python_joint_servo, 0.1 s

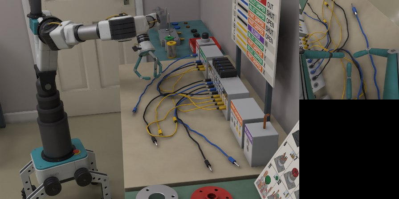R joints 120 57 -118 113 -102 107 140, 460 -391 59, -3 -58 -81, -4 81 -58, 30, tips 0 -21 167, 19 11 167, -18 11 167. Torso joints 249. Base. Camera -243 -2065 877, 33 83 -45, 91 -40 -6
arm.servo_j([2.102, 0.995, -2.058, 1.980, -1.787, 1.869, 2.446])
arm.gripper.move(0.030)
arm.move_thumb(0.000, -0.021, 0.167)
arm.move_index(0.019, 0.011, 0.167)
arm.move_middle(-0.018, 0.011, 0.167)
torso.move(0.249)
base.move(0.000, 0.000, 0.000)

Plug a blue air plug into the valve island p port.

arm.servo_j([2.115, 1.145, -2.062, 2.022, -1.777, 1.892, 2.527])
arm.move_middle(-0.018, 0.010, 0.167)
